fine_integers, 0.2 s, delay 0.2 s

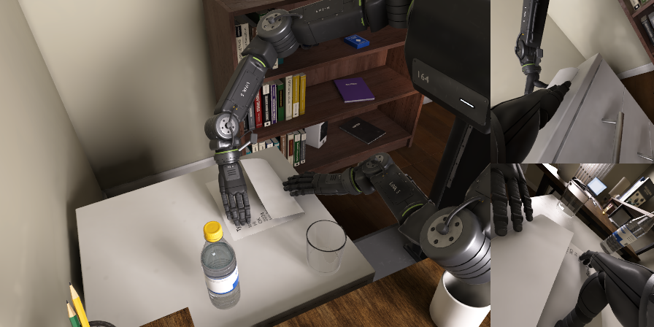R 524 -168 696, 1 1 -100, 17 99 1, 81, tips 13 -31 89, 18 110 89, 4 110 91, -11 111 87, -26 105 69. L 334 -117 676, 23 -20 -95, -71 64 -30, 24, tips 47 -87 62, 22 -121 81, 4 -128 86, -15 -122 82, -34 -103 71. Camera 726 485 1419, -25 -72 -65, -92 38 -7
52384,-16768,69620,2636,31244,171,8060,1300,-3131,8870,1764,11007,8944,377,10994,9102,-1069,11094,8732,-2603,10548,6943,33381,-11655,67616,-12127,27276,-4237,2444,4679,-8738,6239,2217,-12061,8094,379,-12823,8607,-1456,-12171,8204,-3353,-10314,7148

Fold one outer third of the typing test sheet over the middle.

52137,-16901,69081,2618,31326,-34,8060,1199,-3033,8982,1766,10965,8985,442,10309,9461,-1062,11069,8814,-2542,10509,7023,33374,-13281,66801,-12125,27282,-4271,2414,4631,-8705,6237,2223,-12047,8052,378,-12872,8524,-1471,-12160,8235,-3352,-10290,7182
